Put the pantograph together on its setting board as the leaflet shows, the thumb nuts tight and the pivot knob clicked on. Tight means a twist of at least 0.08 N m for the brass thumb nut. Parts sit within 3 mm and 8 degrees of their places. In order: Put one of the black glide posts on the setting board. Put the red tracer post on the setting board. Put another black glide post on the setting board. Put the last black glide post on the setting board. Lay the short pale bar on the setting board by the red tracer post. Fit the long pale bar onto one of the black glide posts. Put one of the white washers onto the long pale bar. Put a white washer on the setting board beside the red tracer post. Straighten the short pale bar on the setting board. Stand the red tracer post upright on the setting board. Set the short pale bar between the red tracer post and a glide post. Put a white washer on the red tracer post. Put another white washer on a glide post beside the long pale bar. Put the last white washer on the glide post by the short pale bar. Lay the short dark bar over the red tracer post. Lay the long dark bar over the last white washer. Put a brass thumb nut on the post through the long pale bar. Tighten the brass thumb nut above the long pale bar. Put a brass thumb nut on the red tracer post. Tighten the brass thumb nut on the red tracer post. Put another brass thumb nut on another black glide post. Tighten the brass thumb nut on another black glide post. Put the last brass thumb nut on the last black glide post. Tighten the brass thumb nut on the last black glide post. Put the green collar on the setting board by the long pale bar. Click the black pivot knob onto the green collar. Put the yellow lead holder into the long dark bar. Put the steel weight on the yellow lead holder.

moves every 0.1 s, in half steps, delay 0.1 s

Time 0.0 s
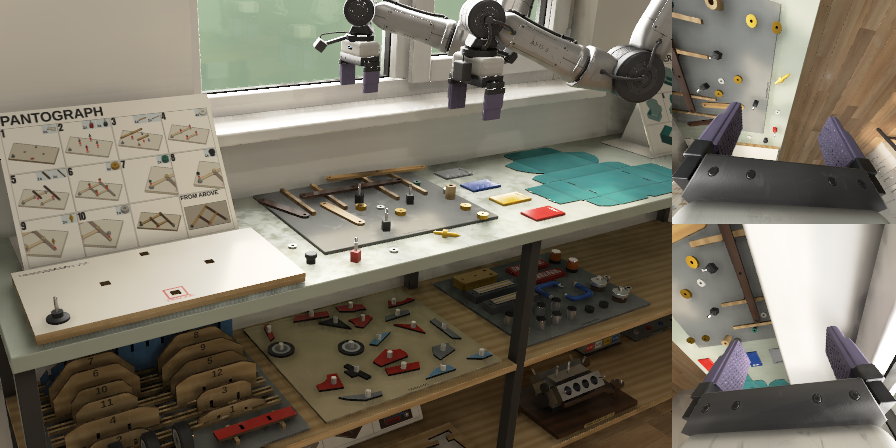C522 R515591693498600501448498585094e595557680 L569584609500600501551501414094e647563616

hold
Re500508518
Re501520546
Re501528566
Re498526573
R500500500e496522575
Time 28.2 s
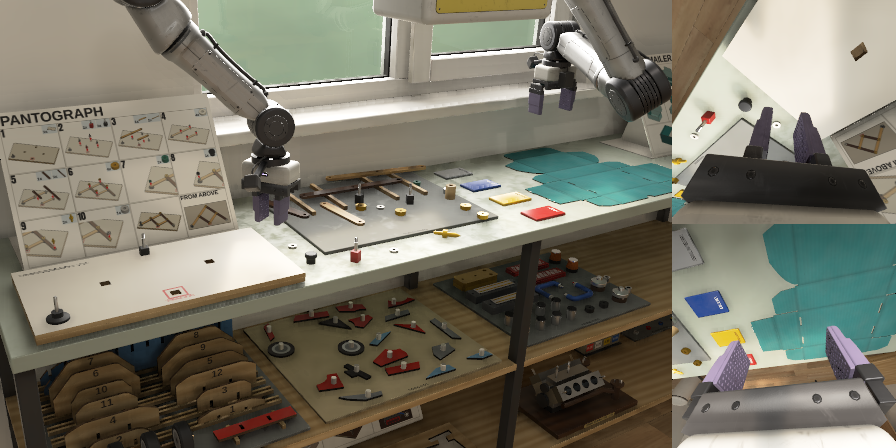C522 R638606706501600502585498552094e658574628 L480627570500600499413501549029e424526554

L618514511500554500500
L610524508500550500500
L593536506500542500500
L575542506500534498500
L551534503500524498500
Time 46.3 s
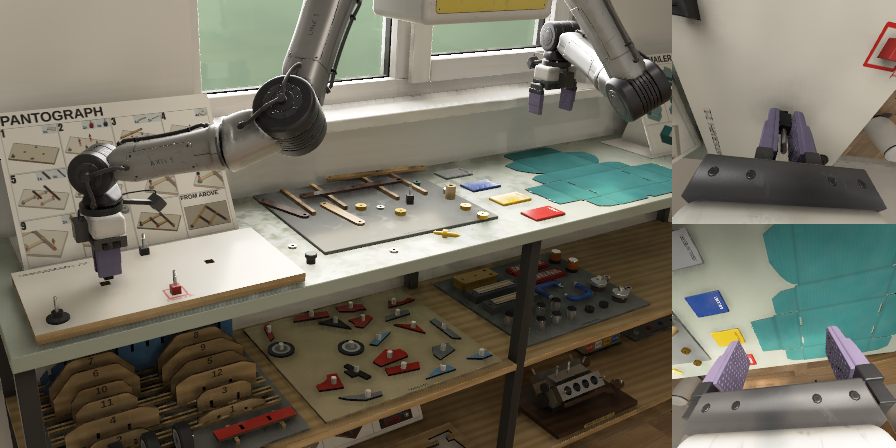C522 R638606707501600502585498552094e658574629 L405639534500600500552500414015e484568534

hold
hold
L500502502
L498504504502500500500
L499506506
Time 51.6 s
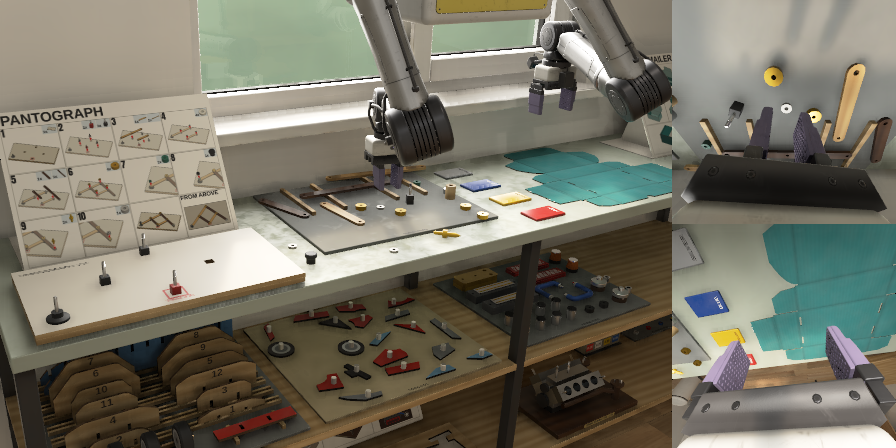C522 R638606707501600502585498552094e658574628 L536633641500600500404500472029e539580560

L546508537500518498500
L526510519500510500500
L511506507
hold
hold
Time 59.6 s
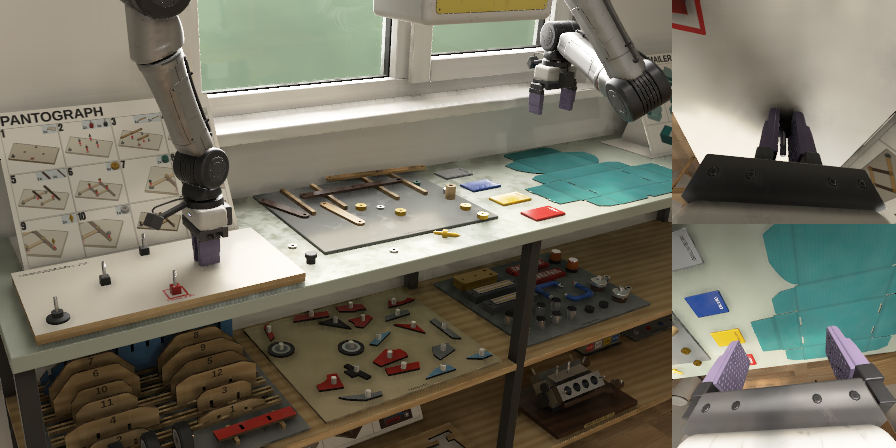C522 R638606707501600502585498552094e658574629 L445644558501600500449500586019e433519537

hold
hold
hold
L500492500
L500484500
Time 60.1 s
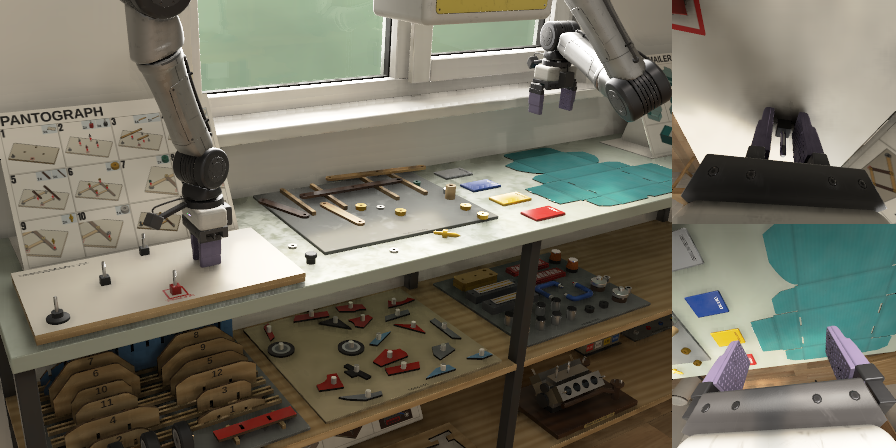C522 R638606707501600502585498552094e658574629 L445643558501600500449501586026e432518537

L498466500
L502450502500502500500
L514442515500510500500
L529442527500518500509
L549454547500530500500
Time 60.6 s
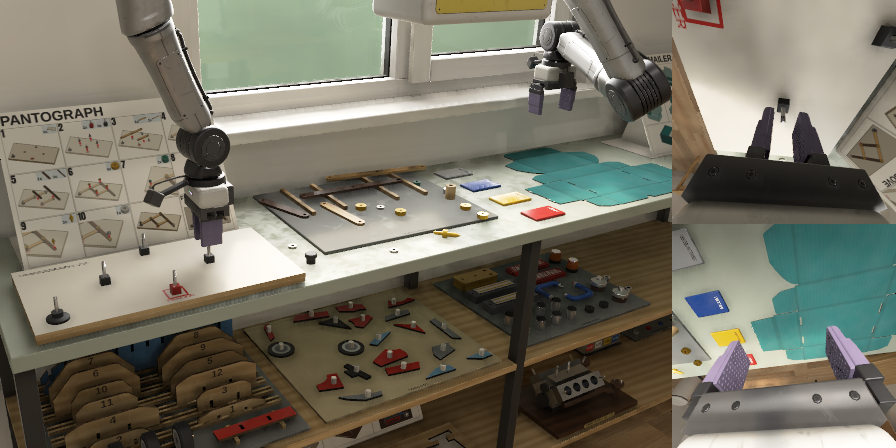C522 R637606706501600502585498552094e658574629 L448631561500600500454500589026e424507547

L565470565500542500500
L579488582500552500500e533544456
L587498593500556500500e541576453
L596500608500562498500
L603498614500566498500
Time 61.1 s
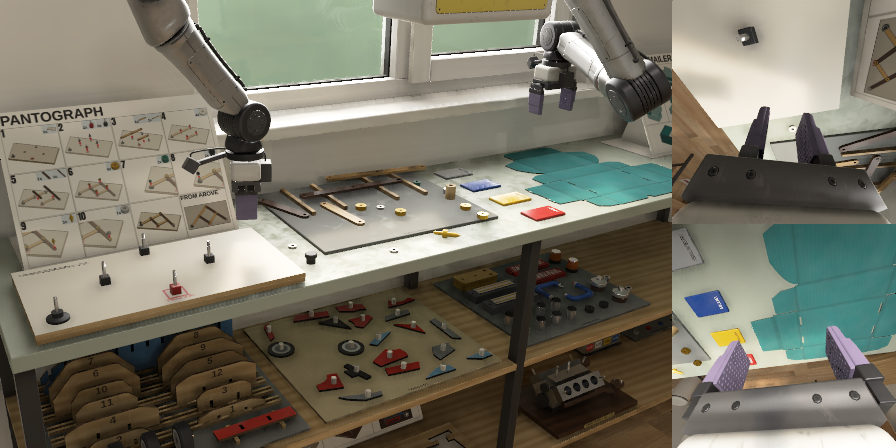C522 R637606706501600502585498552094e658575629 L467627581500600499497501600035e431519540

L596496604500564500500
L585498597500560500500
L585502595500558500500
L587508595502558500500
L586518591502558500500
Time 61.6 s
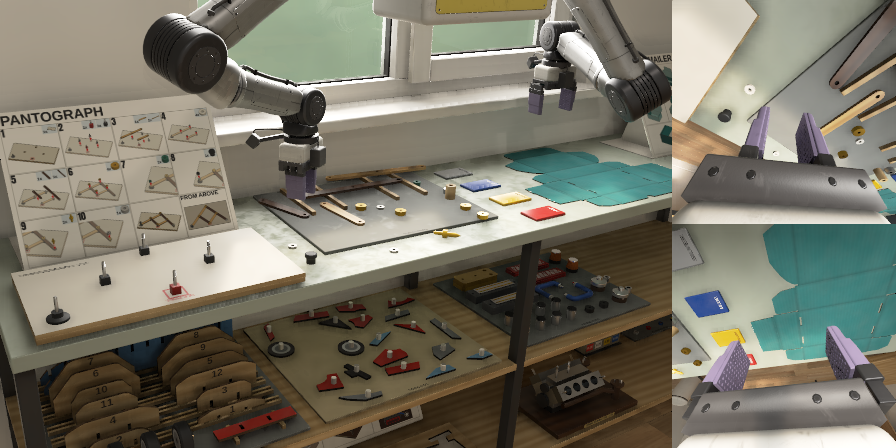C522 R638606707501600502585498552094e658575629 L491627607500600499550501587035e446553544

L580526584500554500500
L566534571500546500500
L553538559500536500500
L538534538500524500500
L525522523500514500500
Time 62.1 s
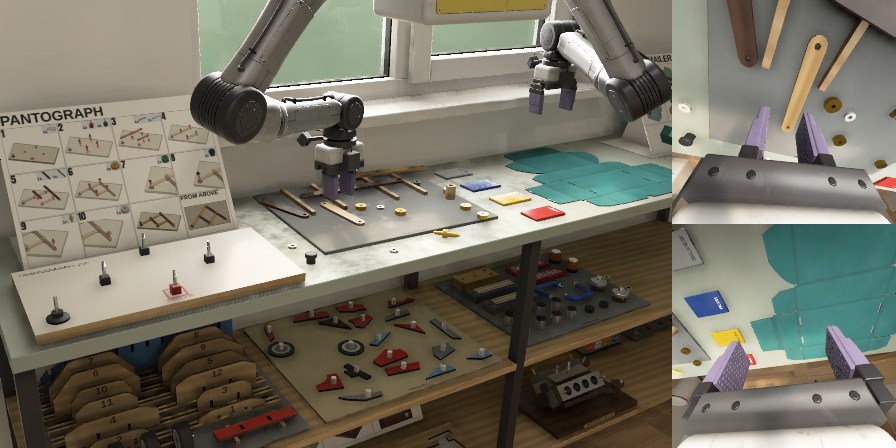C522 R638605707501600502585498552094e658575629 L507635624499600499578501562035e458573561

L511510509
L502504504
hold
hold
L500504500
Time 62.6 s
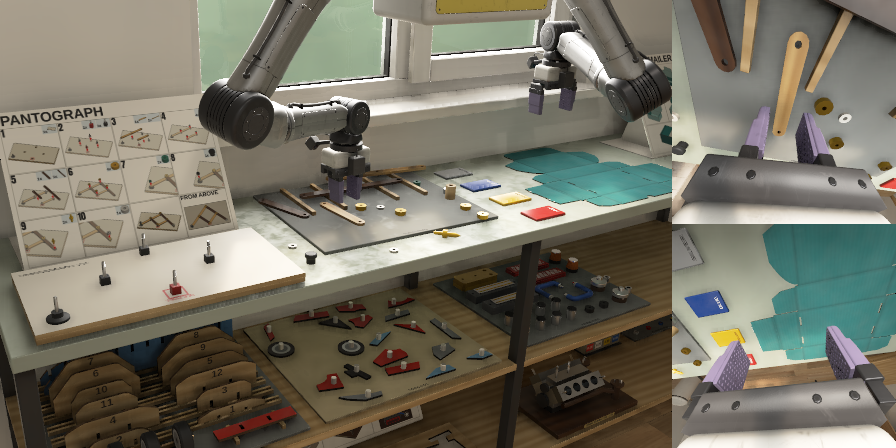C522 R638606707501600502585498552094e658575629 L508637625499600499580501560035e459575563

L502512500502500500500
L502526500
L502534500e514506496
L500536500
L502532500
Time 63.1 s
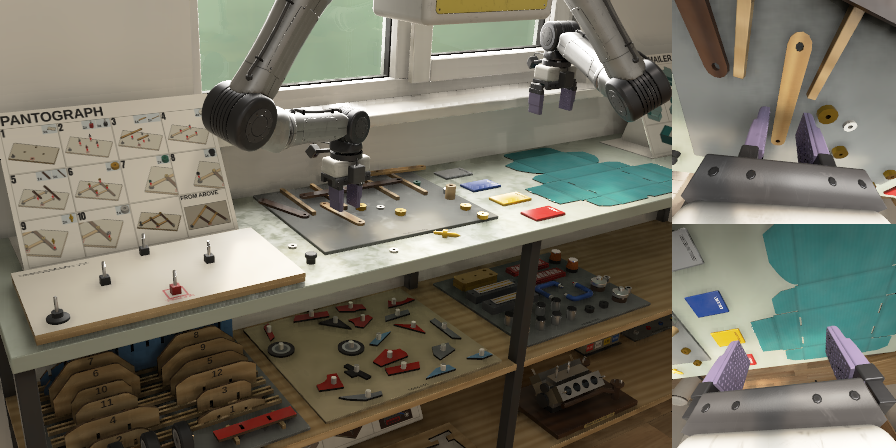C522 R638606707501600502585498552094e658574629 L509643625499600500580500560035e462576562

L500522500
L500510500
L500504500
L500502498
hold
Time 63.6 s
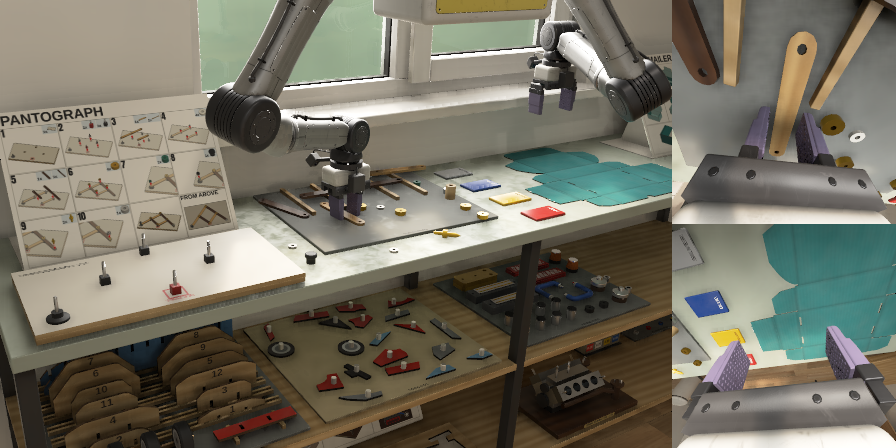C522 R638606707501600502585498552094e658574629 L509647625499600500580500560035e462577563

L498500500500500500465
hold
hold
hold
hold
hold
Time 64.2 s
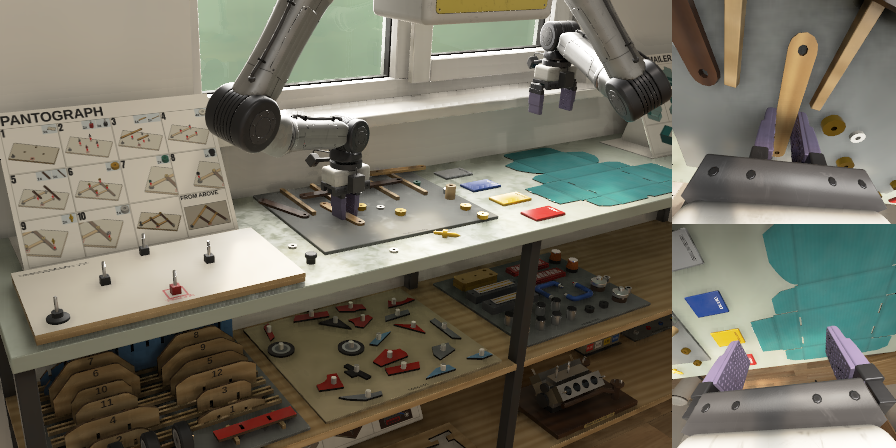C522 R638606707501600502585498552094e658574629 L509647625499600500580500560021e462576563

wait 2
L500492496500496500500
L495484490500492500500
L483470476500484500500
L470456461500472500500
L456444444500458500500
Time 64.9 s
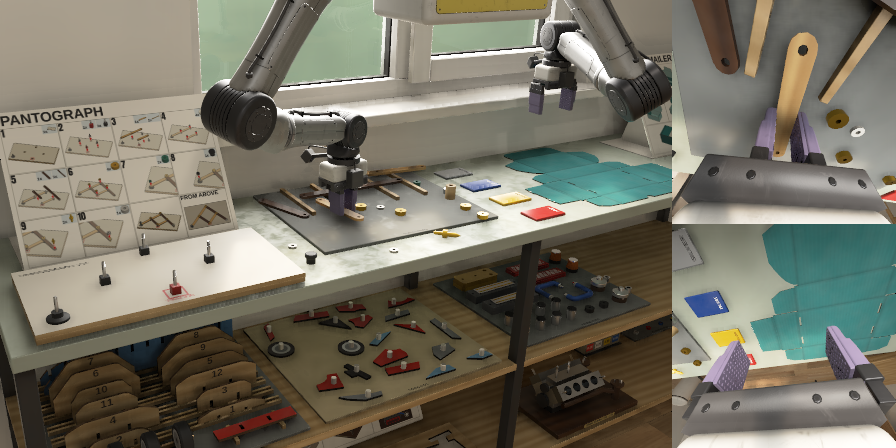C522 R638605707501600502585498552094e658574629 L505641621499600500572500569021e459572557

L444440432500448500500
L435448421500440500500
L430462415500434500500
L428480411500428500500e458394432
L426492410498426500500e460392446
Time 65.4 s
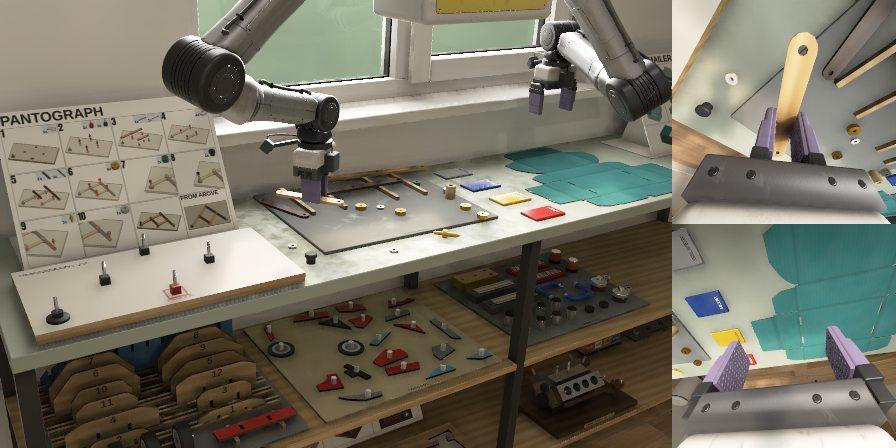C522 R638606707501600502585498552094e658574629 L489629601500600500524500597021e448549538

L423498404498424500500e456386463
L419498402500424502500e451382479
L419498402500424502500e444386502
L421498406500426500500e437394529
L426498413500430500500
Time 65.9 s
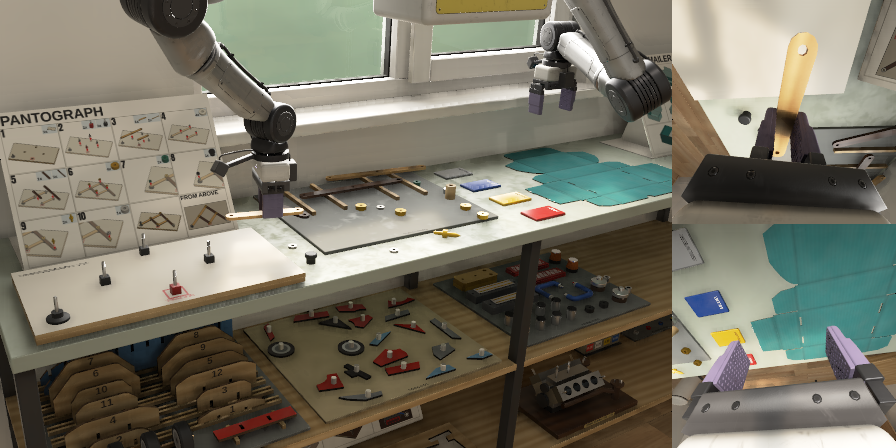C522 R638605706501600502585498552094e658575629 L466629574500600500452500588021e434519536

L433500419498436500500
L439502422498438500500
L437502422500438500500
L433504425500438500500e469470544
Re500500500 L436506427498442500500e486480522
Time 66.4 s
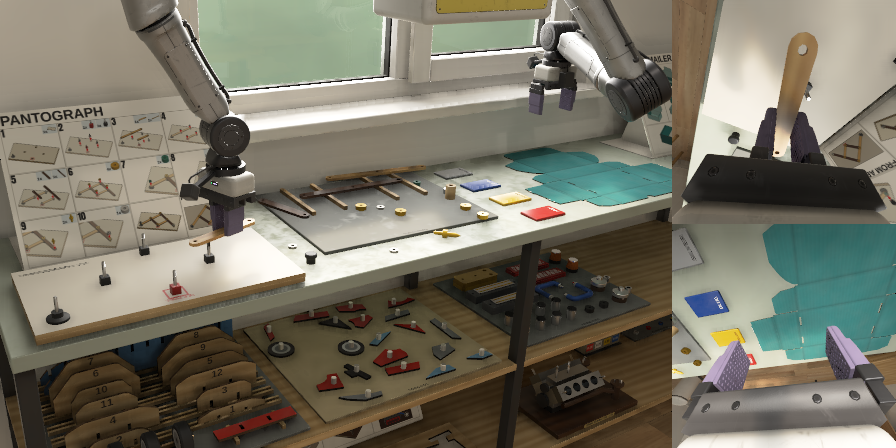C522 R638606707501600502585498552094e658574628 L451629556500600500416500554021e424506548

L445506436498450500500e494490503
L461506454500462500500
L477504470500476500500
L491504489
L498502496500496500500
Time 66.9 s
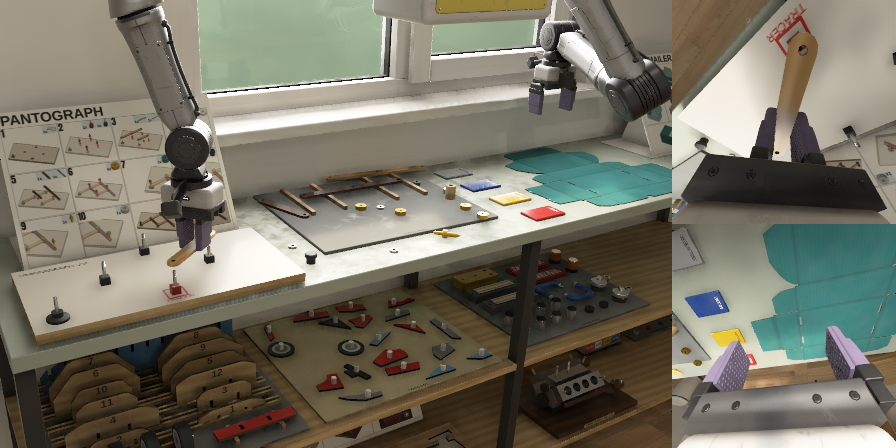C522 R638606707501600502585498552094e658574629 L442631546501600499404501528021e423504548

L500500500
hold
hold
L500504502
L500508504
L500510504
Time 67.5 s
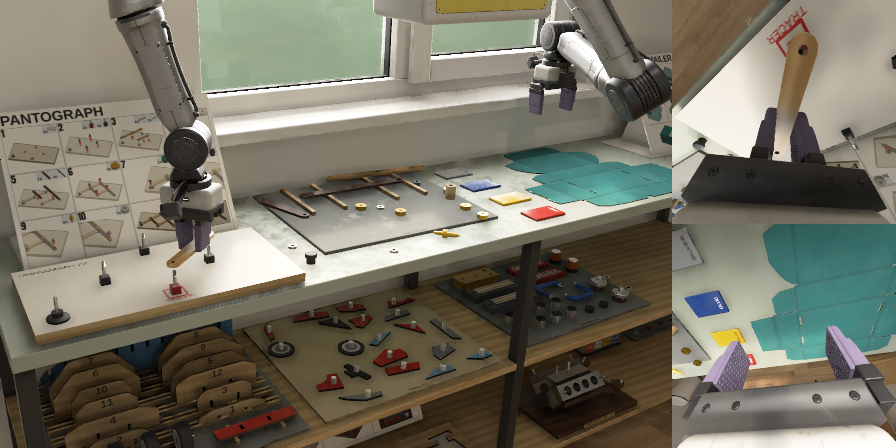C522 R638606707501600502585498552094e658574629 L442631546501600499404501527021e424505548

L500510502
L500508502
L500506500
L500506500
L500508500
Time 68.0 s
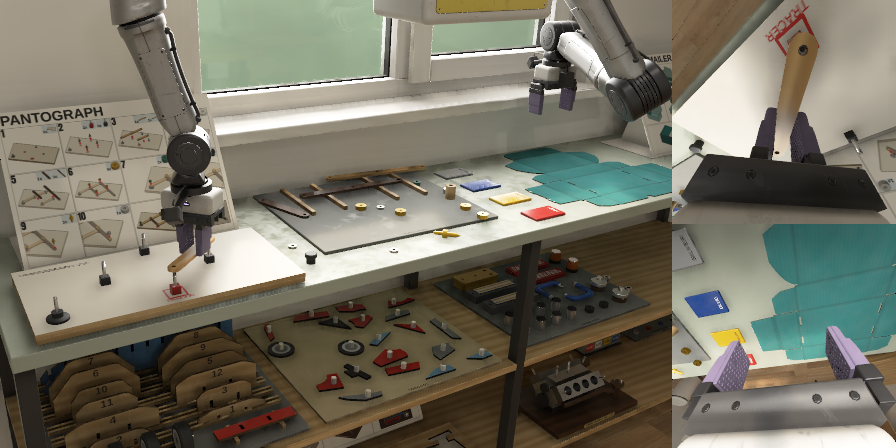C522 R638606707501600502585498552094e658574629 L442633546501600499404501528021e425507546

L502510500
L502510502
L500512502
L500512502
L500512502
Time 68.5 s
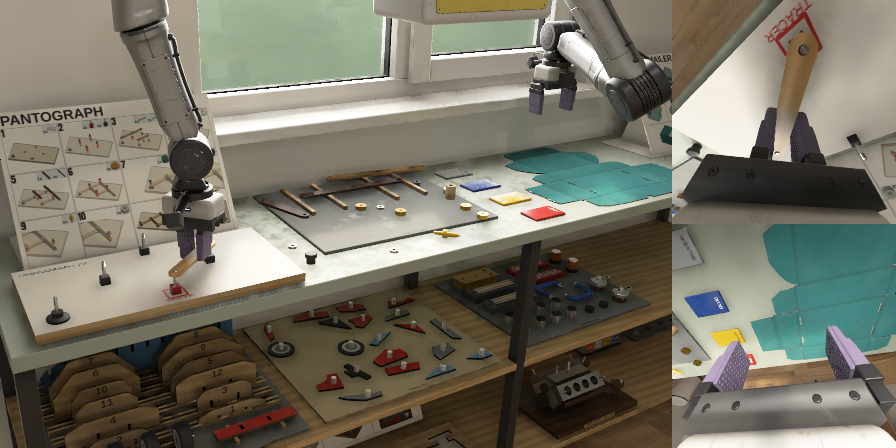C522 R638606707501600502585498552094e658574629 L442636546501600499404501527021e426509544

L502500500
hold
hold
hold
hold
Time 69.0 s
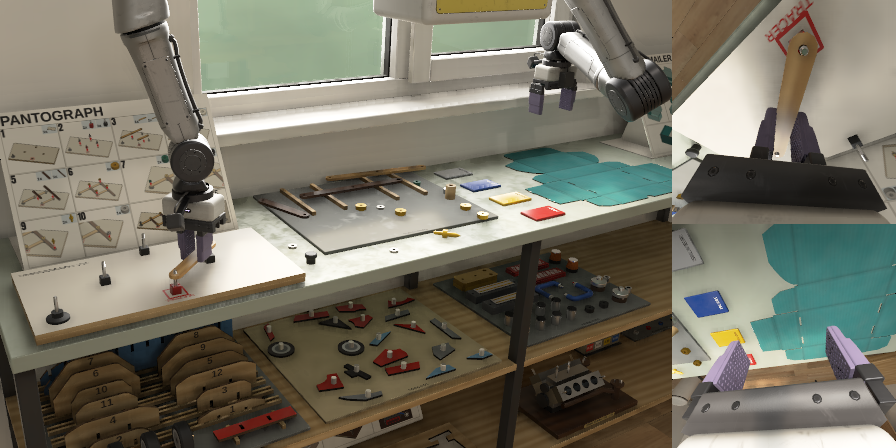C522 R638606707501600502585498552094e658574629 L442636546501600499404501528021e426509544

hold
hold
L498498500
L496500498
L496506498
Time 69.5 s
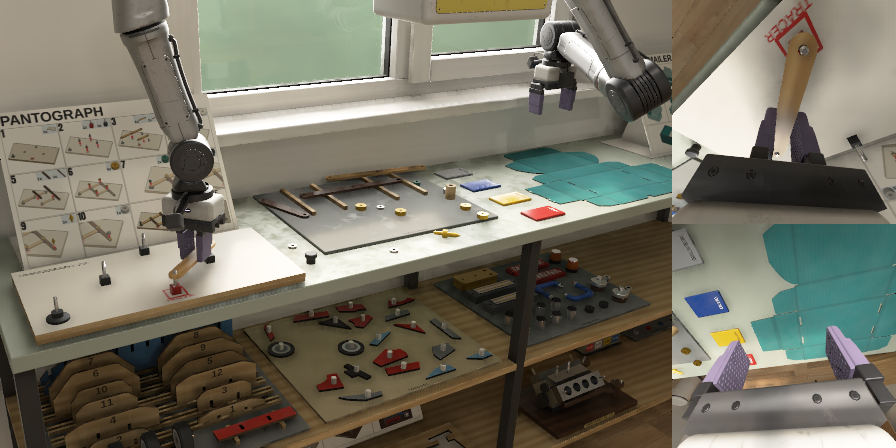C522 R638606707501600502585498552094e658574629 L442636546501600499404501527021e426509544

L498510498
L498510500
L500510500
L498510500
L500512498
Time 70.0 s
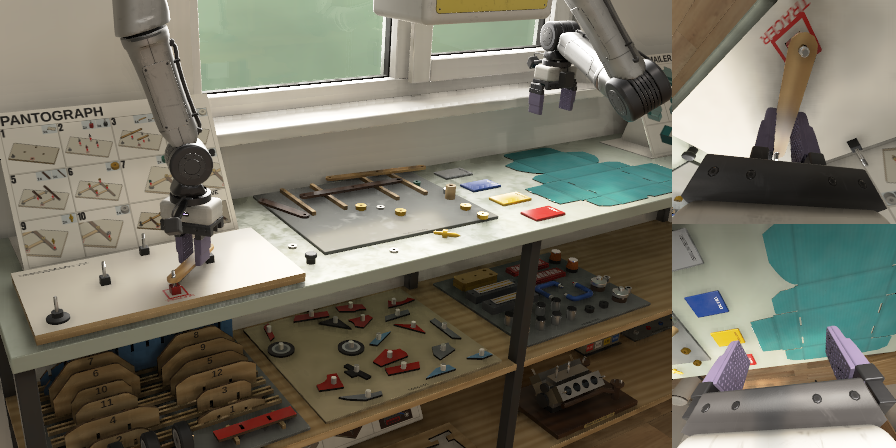C522 R638606707501600502585498552094e658574629 L441638546501600499404501527021e427511543

L500512500
L502510500
hold
hold
hold
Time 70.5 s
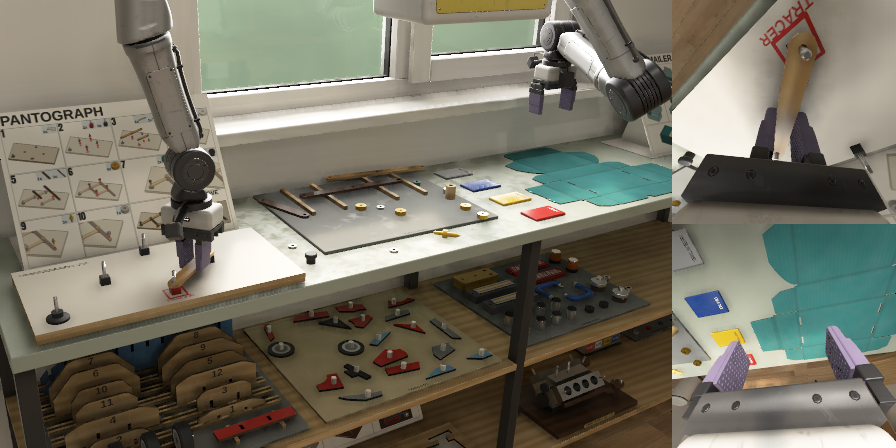C522 R638606707501600502585498552094e658574629 L441640546501600498404501527021e428513542

L500500500500500500500
hold
hold
hold
L500500500500500500514
L500500500500500500511
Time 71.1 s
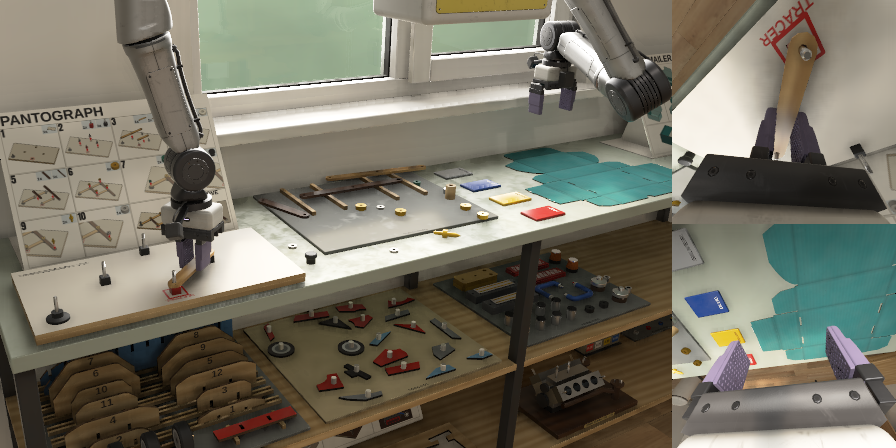C522 R638606707501600502585498552094e658574629 L441640546501600498404501527021e428513542

hold
hold
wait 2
L500498500
L502494504502500502500
L507486511502502502500
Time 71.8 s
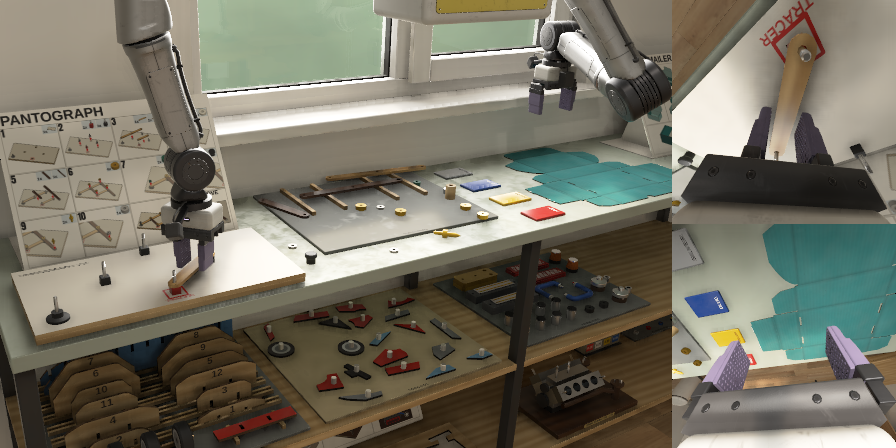C522 R638606707501600502585498552094e658574629 L441640546501600498404501527032e428512542

L517470526502504504500
L527456543503506506500
L541450562505510510500
L553454577507512511494
L564468592507514511500
